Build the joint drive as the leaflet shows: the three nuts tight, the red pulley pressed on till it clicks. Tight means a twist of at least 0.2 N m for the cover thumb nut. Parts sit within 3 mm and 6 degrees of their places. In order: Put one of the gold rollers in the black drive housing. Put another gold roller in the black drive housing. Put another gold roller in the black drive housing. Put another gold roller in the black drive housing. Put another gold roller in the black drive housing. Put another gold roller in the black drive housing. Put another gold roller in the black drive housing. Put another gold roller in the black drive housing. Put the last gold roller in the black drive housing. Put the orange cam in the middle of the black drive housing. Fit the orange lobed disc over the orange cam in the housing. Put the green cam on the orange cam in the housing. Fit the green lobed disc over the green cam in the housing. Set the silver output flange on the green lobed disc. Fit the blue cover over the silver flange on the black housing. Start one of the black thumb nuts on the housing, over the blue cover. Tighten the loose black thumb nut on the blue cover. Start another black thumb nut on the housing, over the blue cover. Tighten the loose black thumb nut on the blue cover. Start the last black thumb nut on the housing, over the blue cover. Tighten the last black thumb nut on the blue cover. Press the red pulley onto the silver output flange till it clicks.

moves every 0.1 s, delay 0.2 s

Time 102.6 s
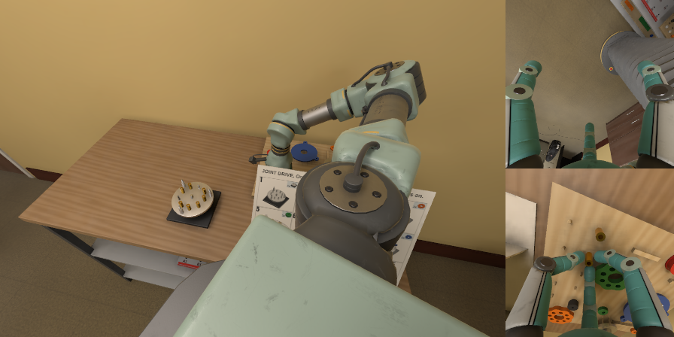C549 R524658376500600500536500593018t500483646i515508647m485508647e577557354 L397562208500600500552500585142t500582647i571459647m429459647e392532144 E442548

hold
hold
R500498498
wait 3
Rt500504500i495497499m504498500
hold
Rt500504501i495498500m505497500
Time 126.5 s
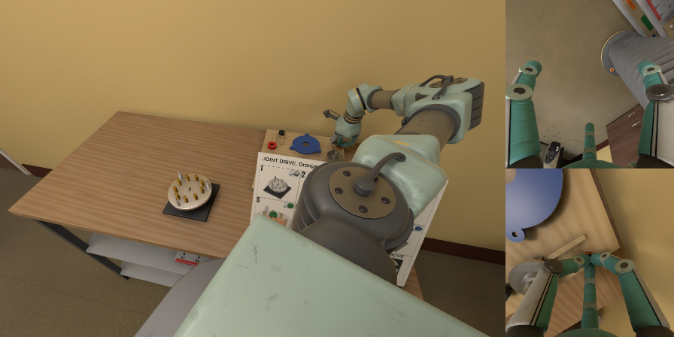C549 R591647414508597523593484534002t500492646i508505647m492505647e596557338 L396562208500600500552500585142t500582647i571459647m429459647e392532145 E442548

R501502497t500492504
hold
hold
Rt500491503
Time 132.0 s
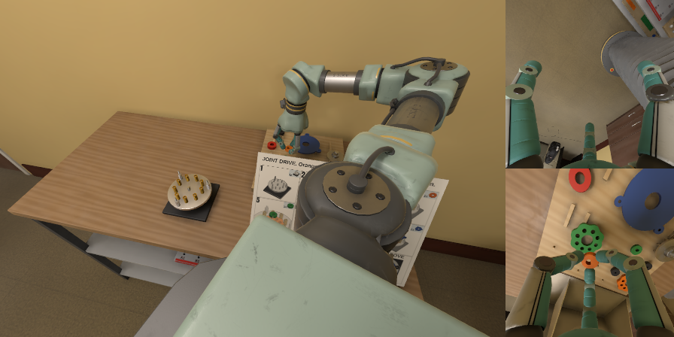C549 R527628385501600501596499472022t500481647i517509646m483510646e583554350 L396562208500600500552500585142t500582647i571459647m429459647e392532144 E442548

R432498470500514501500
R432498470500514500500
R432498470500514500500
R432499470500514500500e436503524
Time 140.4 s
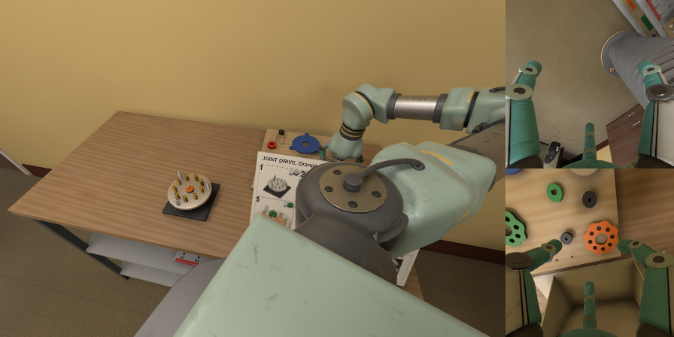C549 R571634363500600500557500418091t500447647i546527646m454526646e612549312 L396562208500600500552500585142t500582647i571459647m429459647e391532145 E442548

R502516499
hold
L501499498
hold
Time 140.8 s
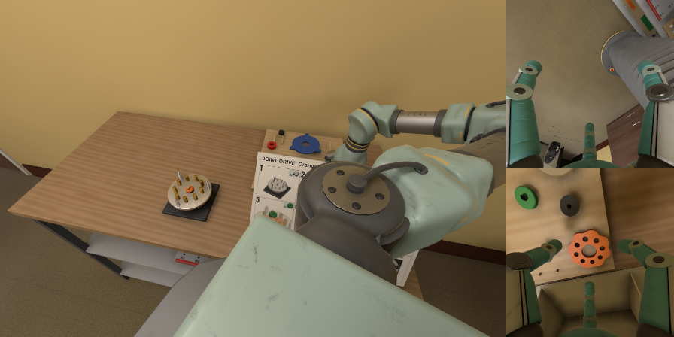C549 R574642362500600500556500417091t500447647i546527646m454526646e612552312 L396562208500600500552500585142t500582647i571459647m429459647e392532144 E442548

hold
hold
R501506499500501500500
R501513500e499511503 Le500500499
R500516500
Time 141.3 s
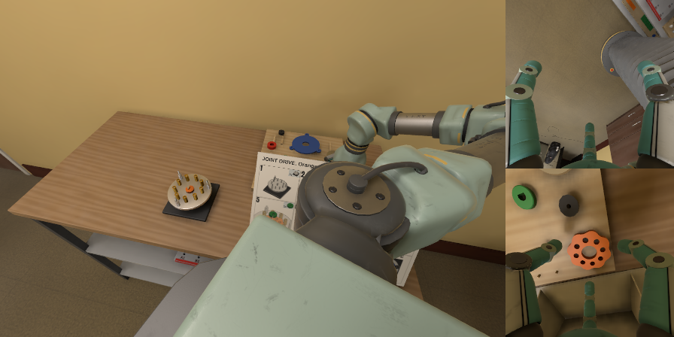C549 R575643362500600500555500417091t500447647i546527646m454526646e612552312 L396562208500600500552500585142t500582647i571459647m429459647e392532145 E442548

R500514500
R500508499
hold
hold
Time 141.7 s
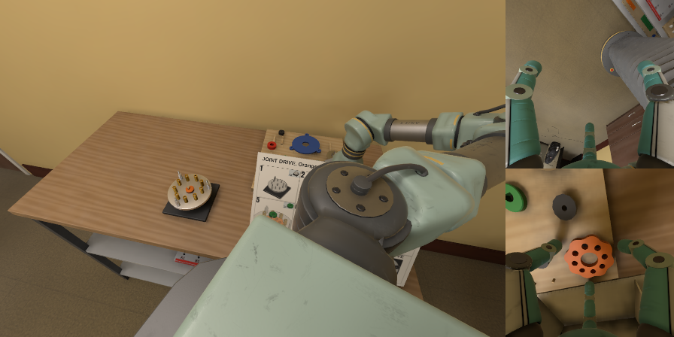C549 R575649362500600500555500416091t500447647i546527646m454526646e612556313 L396562208500600500552500585142t500582647i571459647m429459647e392532144 E442548

R500499499
hold
Rt500504500i496498500m504498500
Rt500512500i489494500m511494500
Rt500512500
Rt500503500i498499500m502499500
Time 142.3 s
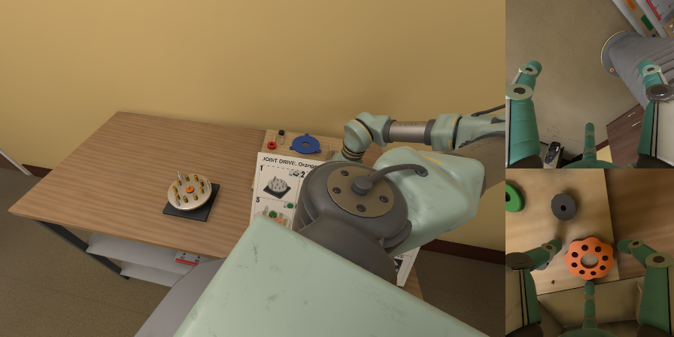C549 R574649362500600500555500416086t500449647i544526646m455526646e612556313 L396562208500600500552500585142t500582647i571459647m429459647e392532144 E442548

Rt500502499i496497499m505497499
Rt500503499i494497499
R501498499t500505499i493496499m507496499
R500492499
R500485499
R499475499500497500500
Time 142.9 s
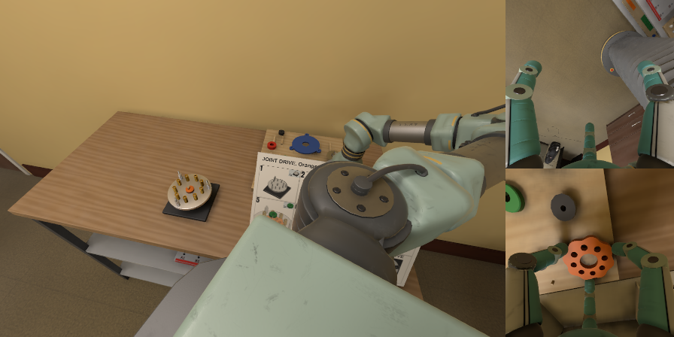C549 R575649362500600500555500416072t500456646i538522646m462522646e612556313 L396562208500600500552500585142t500582647i571459647m429459647e392532144 E442548

R495467501500494500500m505497500
R485459505500491500500e498481504
R473458510500490500500
R458466516500490500500
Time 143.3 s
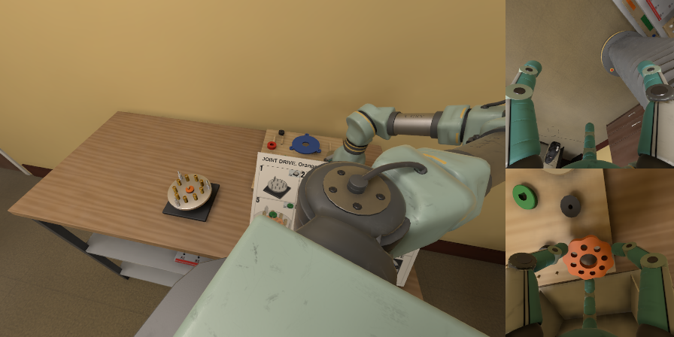C549 R573640363500600500559500419071t500456646i538522646m462522646e612549313 L396562208500600500552500585142t500582647i571459647m429459647e392532144 E442548

R445478521500490500500
R437489523500490500500e470504552
R434495522500490500500e464510554
R433498519500490500500e461512552
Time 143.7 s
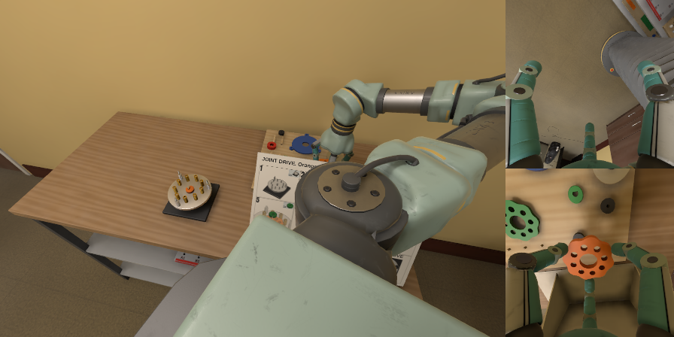C549 R557629369500600500569500428071t500456646i538522646m462522647e604547327 L396562208500600500552500585142t500582647i571459647m429459647e391532145 E442548

R433498515500490500500e458513549
R432497511501490501500
R431498506501490501500
R430498500501490500500
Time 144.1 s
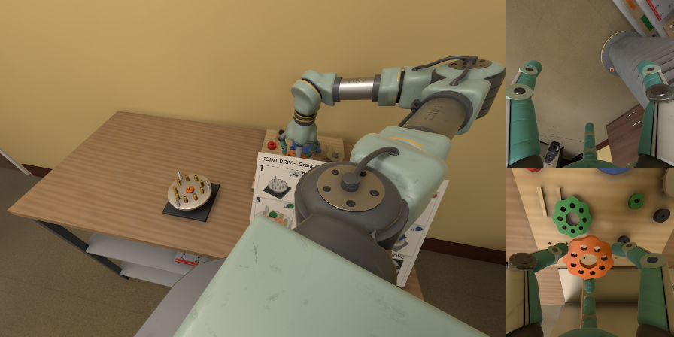C549 R532628376500600500578499437071t500456646i538522646m462522647e589551345 L396562208500600500552500585142t500582647i571459647m429459647e392532144 E442548

R430499496500490500500
R431499490500490500500
R432499485500490501500
R433498479501490501500
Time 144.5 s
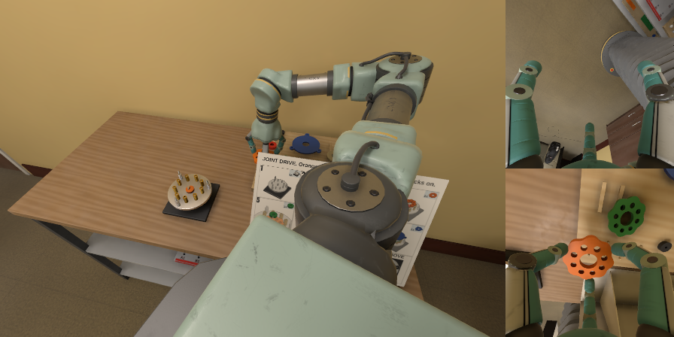C549 R506628376500600500585500448071t500456646i538522646m462522647e569555358 L397562208500600500552500585142t500582647i571459647m429459647e392532144 E442548

R434498475501490501500
R436497471500490500500e437507517
R438498469500490500500e435505513
R442499469500490500500e438503509
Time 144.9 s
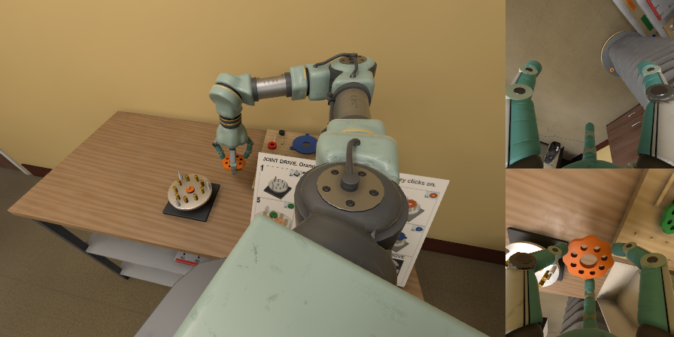C549 R481628369500600501591500459071t500456646i538522646m462522647e548559366 L397562208500600500552500585142t500582647i571459647m429459647e392532144 E442548

R447502470500490501500e440507504
R456504474500490501500e451507501
R466507478500491501500
R479511486500493500500i495496500m506496499
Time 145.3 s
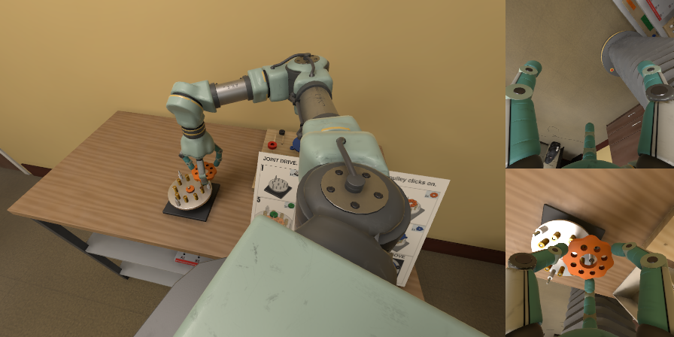C549 R460628358500600500596500471071t500456646i538522646m462522647e527560368 L397562208500600500552500585142t500582647i571459647m429459647e393532144 E442548

R489513492500495500500
R497509497
hold
hold
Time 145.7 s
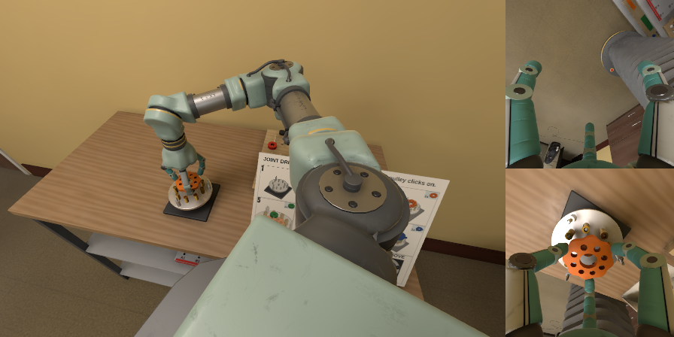C549 R452633353500600500598500480071t500456646i538521647m462522647e520563368 L397562208500600500552500585142t500582647i571459647m429459647e393532144 E442548

hold
hold
R501500498
R501502498
R501503498
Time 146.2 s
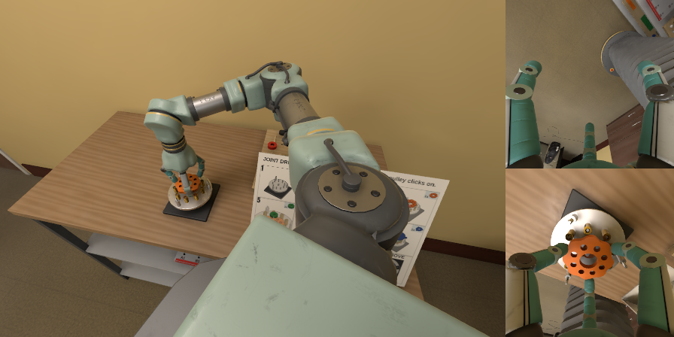C549 R452634353500600500598500480071t500456646i538521647m462522647e520563367 L397562208500600500552500585142t500582647i571459647m429459647e393532144 E442548

R501503499
R501502499
R501502499
R501501499
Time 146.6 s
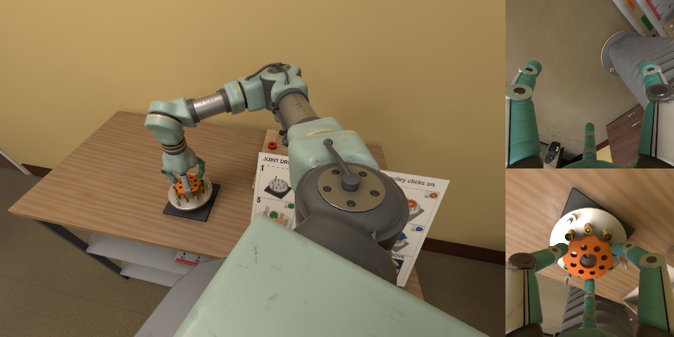C549 R452635352500600500598500480071t500456646i538521647m462522647e520564367 L397562208500600500552500585142t500582647i571459647m429459647e393532144 E442548

hold
hold
R503499500
hold
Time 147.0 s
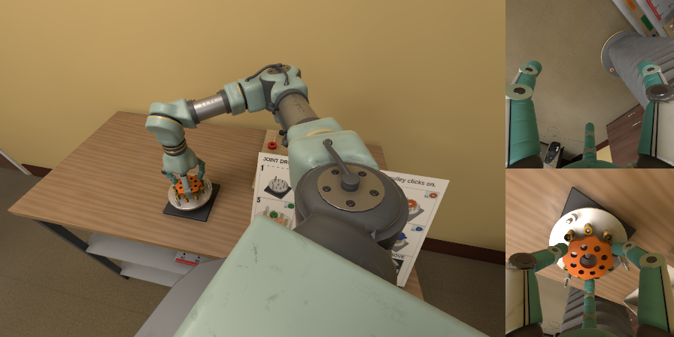C549 R452636352500600500598500480071t500456646i538521647m462522647e520564367 L397562208500600500552500585142t500582647i571459647m429459647e392532144 E442548

R503499500
R502500500
R501500500
hold
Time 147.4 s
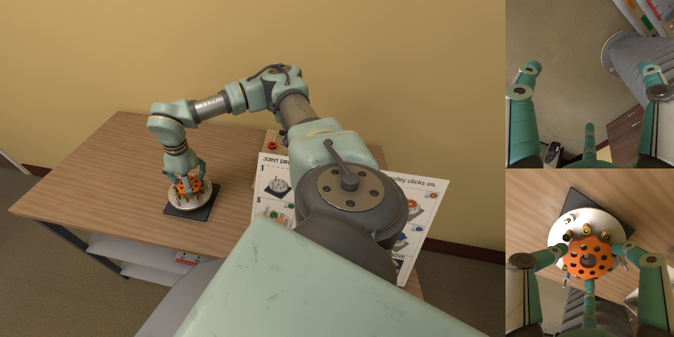C549 R453636353500600500598500480071t500456646i538521647m462522647e520564367 L397562208500600500552500585142t500582647i571459647m429459647e393532144 E442548

R500500499
hold
hold
Rt500504500i494497499m505496499
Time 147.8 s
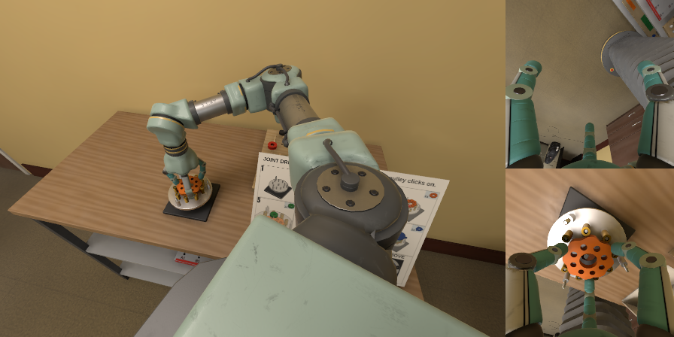C549 R452637353500600500598500480071t500456646i538521647m462521647e520564367 L397562208500600500552500585142t500582647i571459647m429459647e393532144 E442548

hold
R501499499
R501506499
R501513499
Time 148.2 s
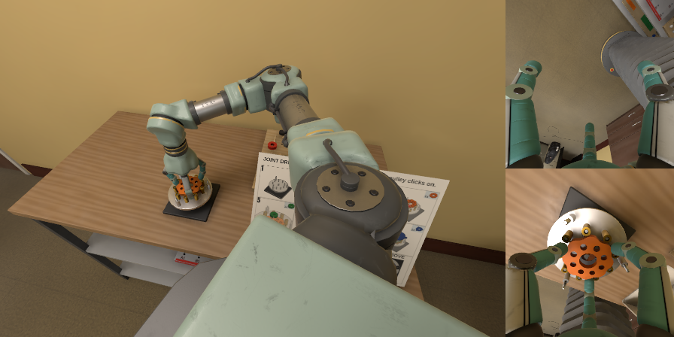C549 R452637353500600500598500480071t500456647i538521647m462521647e520564367 L397562208500600500552500585142t500582647i571459647m429459647e393532144 E442548

R501513500
R501508499
hold
R501500499
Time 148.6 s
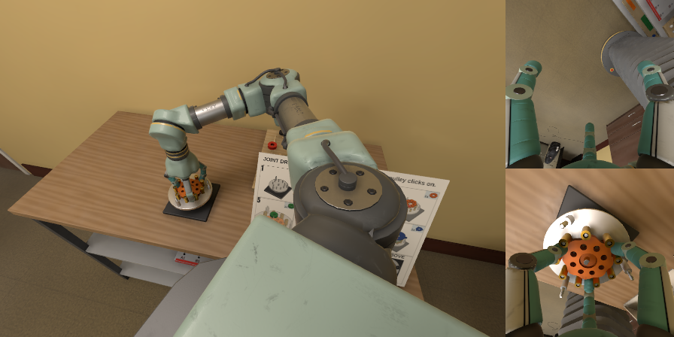C549 R452641353500600500598500480071t500456647i538521647m462521646e520567367 L397562208500600500552500585142t500582647i571459647m429459647e393532144 E442548

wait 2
Rt500503500i498498500m503499500
Rt500501500i500500501m501500500
Rt500499500i501501500m499501500
Rt500497500i502502500m497501500
Rt500496500i504502500m496502500
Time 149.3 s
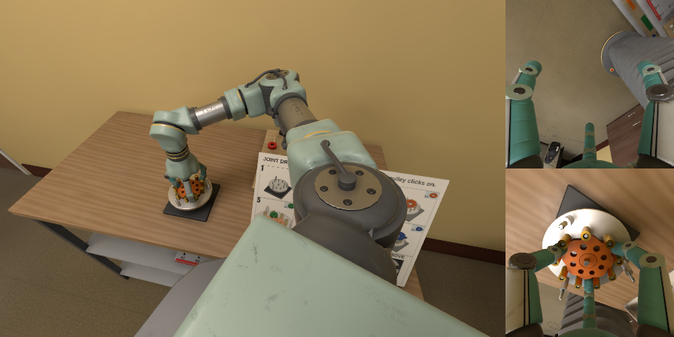C549 R452641353500600500598500480073t500455647i538521647m461521647e520567367 L397562208500600500552500585142t500582647i571459647m429459647e393532144 E442548

Rt500495500i506504500m495503500
Ri506504500m496504500
Ri506504500
Ri504503499m499501500
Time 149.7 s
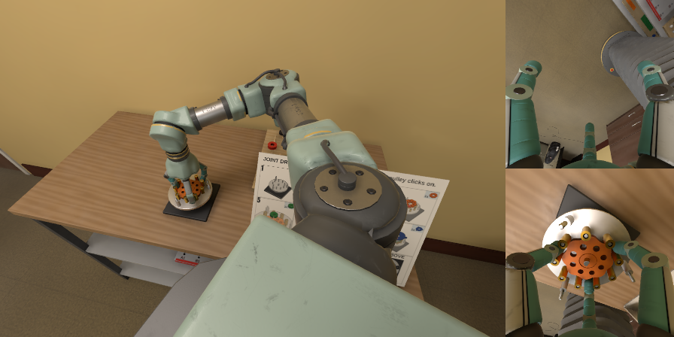C549 R452641353500600500598500480084t500449647i543524647m457524647e520567367 L397562208500600500552500585142t500582647i571459647m429459647e393532144 E442548

hold
R501495499i500501500
R501489499i498499500
R501486499
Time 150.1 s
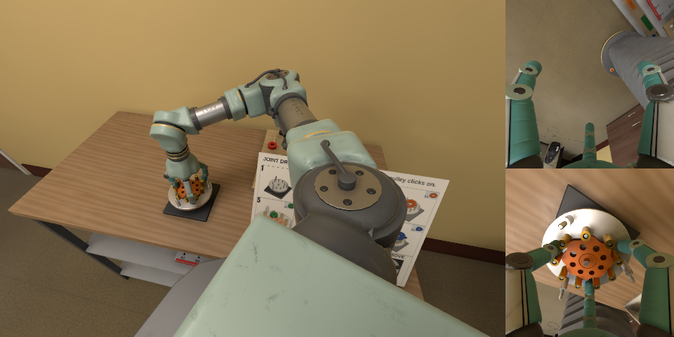C549 R453641353500600500598500480088t500449647i547527646m456525647e520567367 L397562208500600500552500585142t500582647i571459647m429459647e393532144 E442548

hold
hold
hold
R500490500t500504500i496498500m504498500
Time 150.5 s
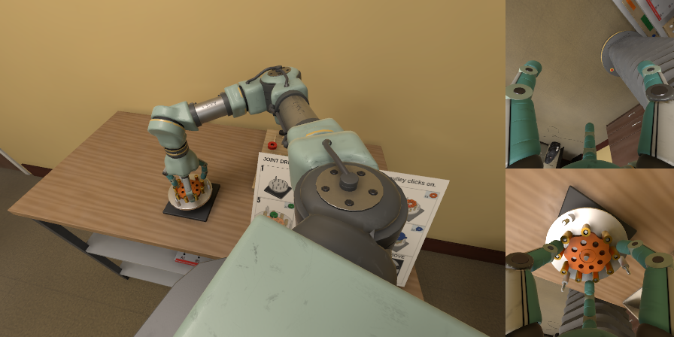C549 R453638352500600500598500480086t500449647i545526646m456525647e520565367 L397562208500600500552500585142t500582647i571459647m429459647e393532144 E442548

R502482501t500512500i489494500m511494500
R512475504500499500500t500512500i489494500
R527476507500498500500t500512500i490494500m511494500
R544481512500497500500t500513500i490494500m511494500
R557488517500496500500t500512500i490494500m511494500
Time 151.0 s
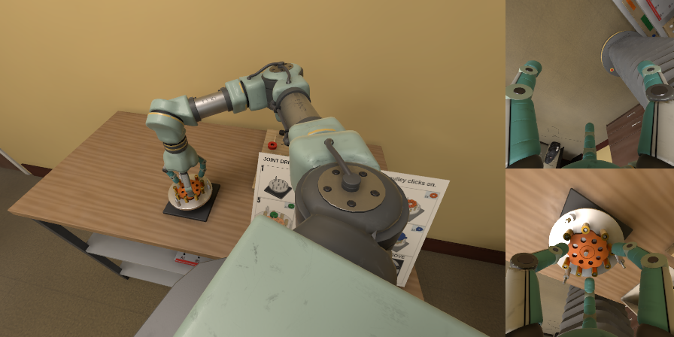C549 R455632353500600500598500481065t500460647i535521646m465520647e525561368 L397562208500600500552500585142t500582647i571459647m429459647e393532144 E442548

R565494520500496500500t500506500i492495500m505497500
R569498522500496500500t500503500i496498500m504498500
R570499522500497500500t500503499i498499499m503498499
R570499522500497499500t500508497i493496497m509495496
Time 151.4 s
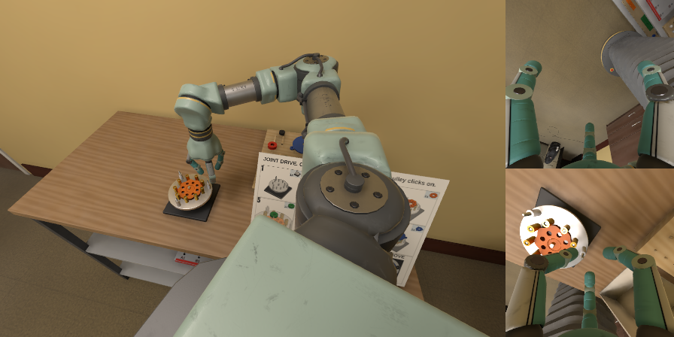C549 R475628360500600500599501486041t500472647i525514646m475514647e548558366 L397562208500600500552500585142t500582647i571459647m429459647e392532144 E442548

R570499521500497499500t500501500i499499500m501500500
R570499521500496499500t500498501
R570499521500496500500
R570498521500497500500e549492468
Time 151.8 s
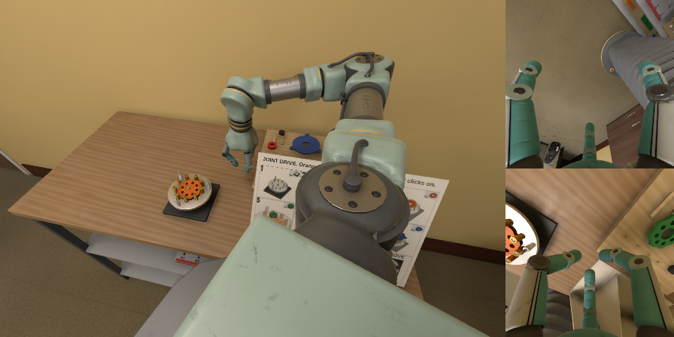C549 R501628369500600500599500490032t500477646i521512645m480512645e572554357 L397562208500600500552500585142t500582647i571459647m429459647e392532144 E442548

R571498522500497500500m499500500e543493467
R570498522500497500500e536494469
R570499522500496500500e533493469
R569499521500496500500e526494473
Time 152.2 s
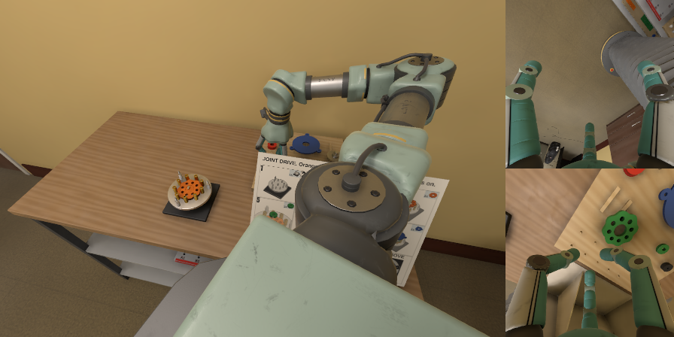C549 R527628378500600500600500494036t500474647i523513646m478513646e589551345 L397562208500600500552500585142t500582647i571459647m429459647e392532144 E442548

R566501519500496499500
R560505518501497499500
R549511514501497499500
R536517511501497500500
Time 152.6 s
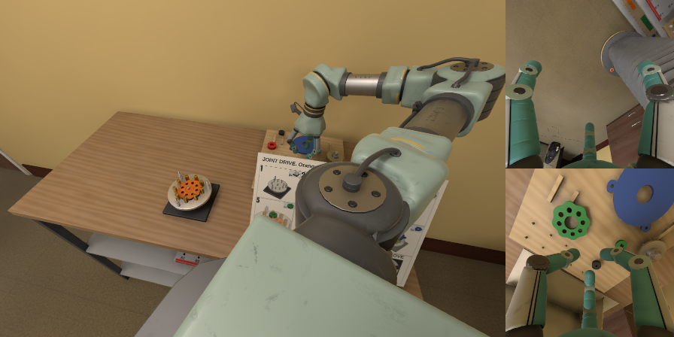C549 R552629386500600499600500499036t500474647i523513646m477513646e598549336 L396562208500600500552500585142t500582647i571459647m429459647e392532144 E442548

R521519506
R510517502500498500500
R503510499
hold
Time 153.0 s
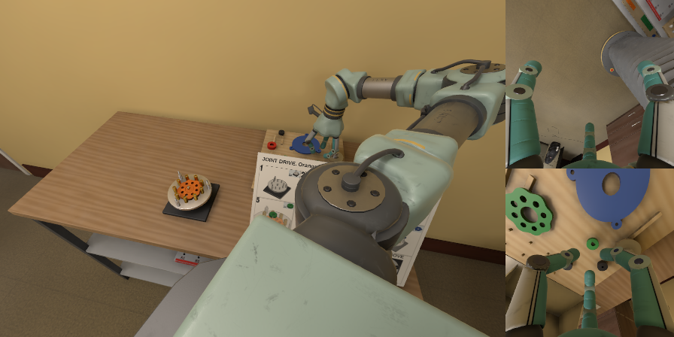C549 R564635390500600500600500502036t500474647i523513646m477513646e598550335 L396562208500600500552500585142t500582647i571459647m429459647e392532144 E442548

hold
hold
R500498499
hold
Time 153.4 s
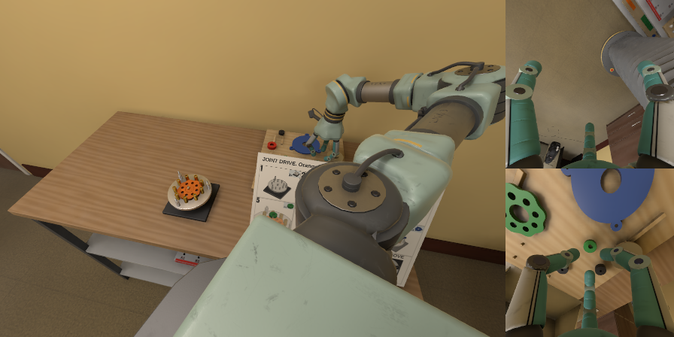C549 R564637390500600500600500503036t500474647i523513646m477513646e598550335 L396562208500600500552500585142t500582647i571459647m429459647e392532144 E442548

R499498499
hold
hold
hold
R501507499501501500500e499506502
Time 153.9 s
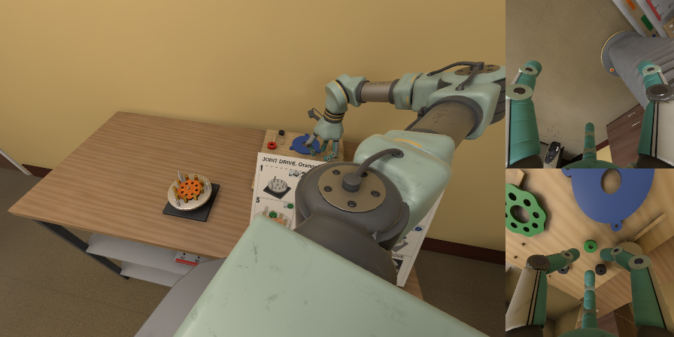C549 R564637390500600500600500503036t500474647i523513646m477513646e598550335 L396562208500600500552500585142t500582647i571459647m429459647e392532144 E442548

R501516500501502500500e497511505
R501523500500503500500
R500523500500504500500
R500520500
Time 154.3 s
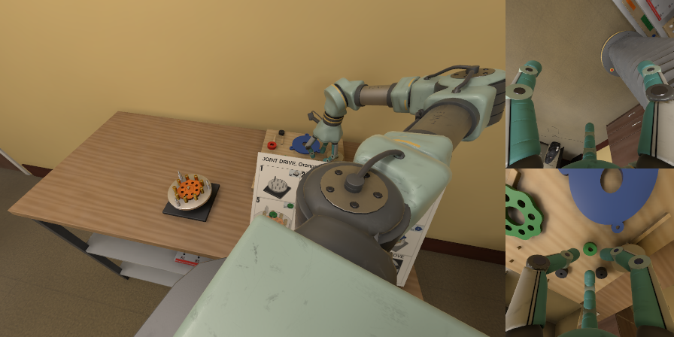C549 R564642390500600500600500501036t500474647i523513646m477513646e597553336 L396562208500600500552500585142t500582647i571459647m429459647e392532144 E442548

R500515499
R501508499
hold
hold
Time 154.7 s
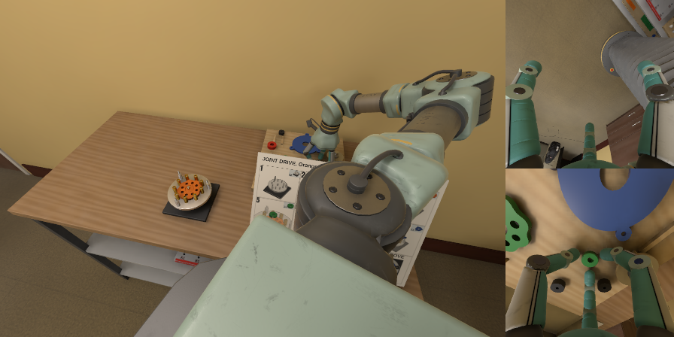C549 R564649391500600500600500498036t500474647i523513646m477513646e596555338 L396562208500600500552500585142t500582647i571459647m429459647e392532144 E442548

hold
Rt500499500
hold
hold
R500500498
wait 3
Rt500505500i497498500m503498500
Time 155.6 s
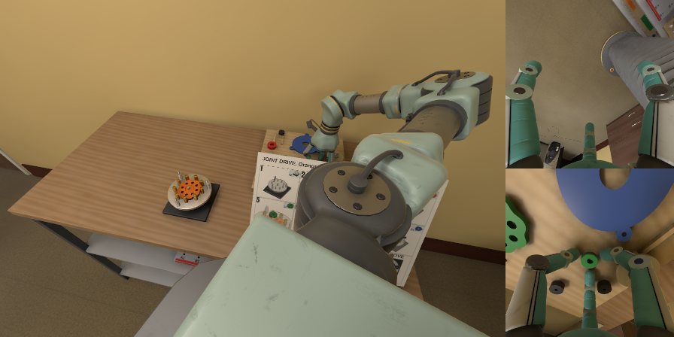C549 R564649391500600500600500498036t500474646i523513646m478513646e596555338 L396562208500600500552500585142t500582647i571459647m429459647e392532144 E442548

hold
Rt500505500i496498500m503498500
Rt500505500i496498500m503498500
Rt500505500m503498500
Rt500505500i496498500m503498500
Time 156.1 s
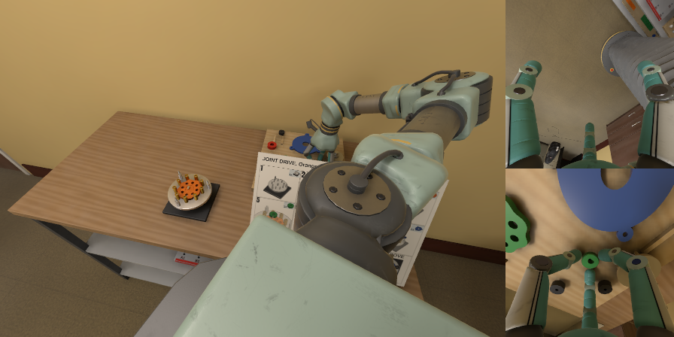C549 R564649391500600500600500498028t500478647i519511646m480512646e596555338 L396562208500600500552500585142t500582647i571459647m429459647e392532144 E442548

Rt500501499i499499499m501499499
Rt500504498i495497498m505497498
Rt500505497i493496497m507496497
Rt500506498
R501496499
R501490499
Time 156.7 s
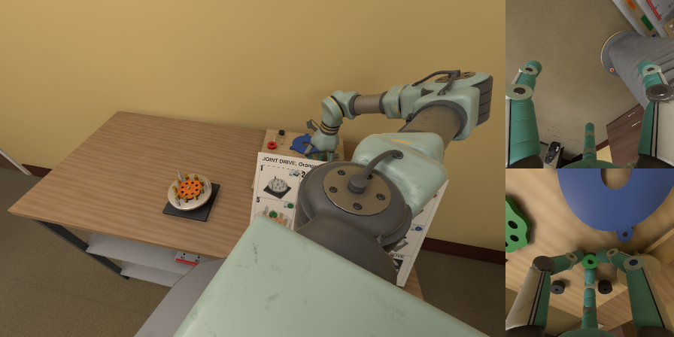C549 R564649391500600500600500498023t500481646i517510646m482510646e596555338 L396562208500600500552500585142t500582647i571459647m429459647e392532144 E442548

R500480499500504500500
R498470498500510500500
R490461495500516500500e507492491
R479456491500520500500e505494494
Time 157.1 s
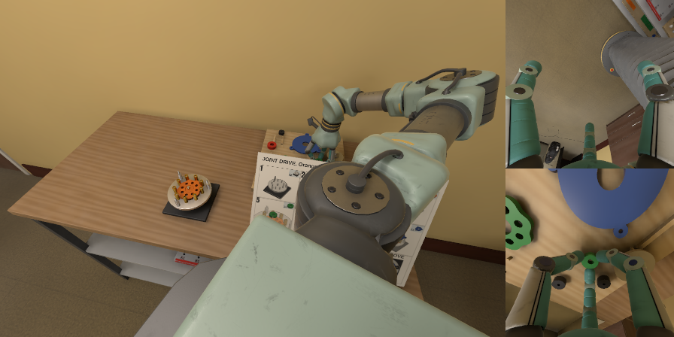C549 R564643390500600500600500493023t500482646i517510646m482510646e597553336 L396562208500600500552500585142t500582647i571459647m429459647e392532144 E442548

R463460487500522500500
R448471483500522500500
R437485479500522500500
R432494477500522500500
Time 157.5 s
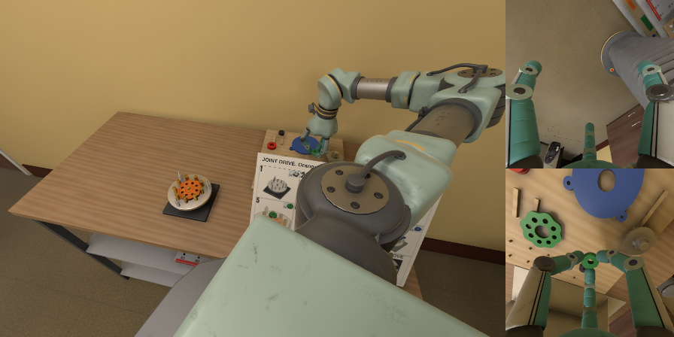C549 R552630387500600500594500467023t500482646i517510646m482510646e597551336 L396563208500600500552500585142t500582647i571459647m429459647e391533144 E442548

R431497477500522500500e471509530
R432498477500522500500e465509533
R432498477500522500500e459508533
R432498476500522501500e453506535
